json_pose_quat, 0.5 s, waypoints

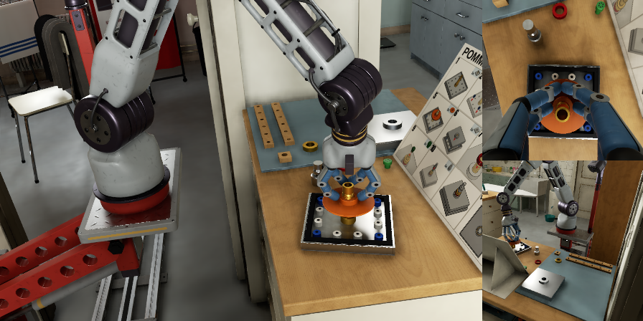R 736 -178 80, 8 33 -94, 97 -25 0, 0, tips 18 -8 146, 18 5 146, -18 24 146, -18 -24 146. Base. Camera 519 -952 600, 2 87 -48, 99 -8 -11
{"arm": {"position": [0.736, -0.178, 0.080], "rotation": [0.107, -0.778, -0.604, -0.136], "gripper": 0.000, "thumb": [0.018, -0.008, 0.146], "index": [0.018, 0.005, 0.146], "middle": [-0.018, 0.024, 0.146], "ring": [-0.018, -0.024, 0.146]}, "base": [0.000, 0.000, 0.000]}

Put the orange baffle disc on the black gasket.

{"arm": {"position": [0.736, -0.178, 0.052], "rotation": [0.106, -0.779, -0.603, -0.136], "thumb": [0.018, -0.005, 0.145], "index": [0.018, 0.001, 0.144], "middle": [-0.018, 0.020, 0.145], "ring": [-0.018, -0.020, 0.145]}}
